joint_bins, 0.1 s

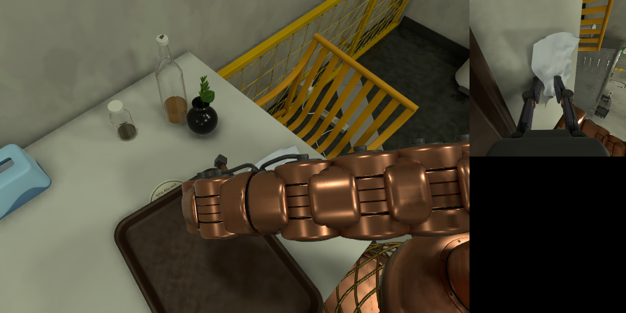R joints -8 19 -24 15 -4 32 53, 505 137 26, -12 -75 -65, -10 -64 76, 25. Torso joints 506. Camera 349 451 718, 35 -38 -86, -70 -71 4

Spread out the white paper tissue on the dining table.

128 129 128 127 127 128 129 0 128
